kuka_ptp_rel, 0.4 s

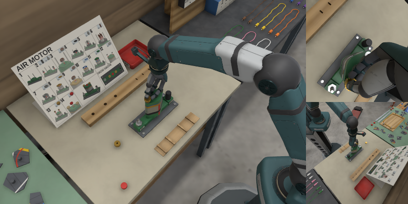R joints 41 33 82 65 96, 510 -356 169, 45 40 -80, -59 -54 -60, 6, tips 15 37 124, 22 57 126, 4 61 125. Torso joints 630. Base. Camera 514 238 964, -2 -58 -82, -100 3 0

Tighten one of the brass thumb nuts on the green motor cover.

PTP_REL {A1 -0.20, A2 1.79, A3 -3.69, A4 -1.63, A5 -39.75}
GRIP(45.4)
SET_thumb({thumb_x -0.1, thumb_y -14.9, thumb_z 0.0})
SET_index({index_x -0.6, index_y 25.3, index_z -1.7})
SET_middle({middle_x -0.1, middle_y 14.1, middle_z 0.2})
SET_base({forward 0.0, left 0.0, turn_left 0.05})
